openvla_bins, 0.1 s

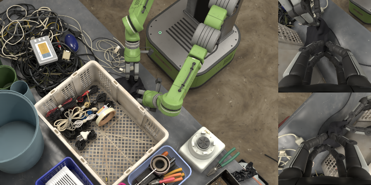R -33 -72 1951, -3 83 56, 6 56 -82, 0, tips 19 1 145, 18 17 146, -18 4 148, -18 -7 148. L 11 16 1915, -44 -12 89, 88 16 45, 0, tips 18 8 148, 18 -7 148, -18 -5 149, -18 5 149. Camera 1795, 1 -41 -91

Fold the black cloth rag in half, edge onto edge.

130 128 129 134 118 131 0 128 128 128 128 127 128 128 128 127 128 129 127 128 128 128 127 128 131 1 128 128 128 128 128 128 128 128 128 128 128 128
